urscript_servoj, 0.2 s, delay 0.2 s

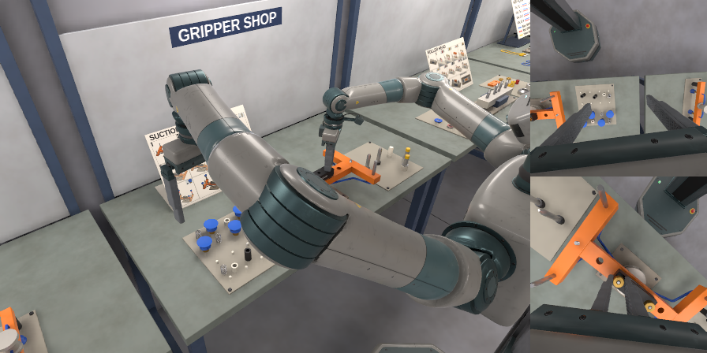R joints 100 28 -96 92 -82 89 -143, 643 -124 137, 0 0 -100, -45 89 0, 26. L joints -23 132 31 88 128 -92 18, 543 472 376, 0 0 -100, 0 100 0, 128. Torso joints 679. Base. Camera 9 785 887, 59 -55 -59, -69 -73 -2
servoj([1.7375, 0.4881, -1.6683, 1.6055, -1.4315, 1.5459, -2.5039]) # right
rq_move(204) # right
servoj([-0.3969, 2.2964, 0.5361, 1.5274, 2.2270, -1.6128, 0.3130]) # left
rq_move(0) # left
set_torso([0.679])
set_base([0.000, 0.000, 0.0000])

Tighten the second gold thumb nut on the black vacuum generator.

servoj([1.7578, 0.4851, -1.7173, 1.6033, -1.4082, 1.5057, -1.5410]) # right
rq_move(255) # right
servoj([-0.4014, 2.2966, 0.5358, 1.5274, 2.2260, -1.6092, 0.3130]) # left
set_torso([0.681])
set_base([0.000, 0.000, -0.0002])
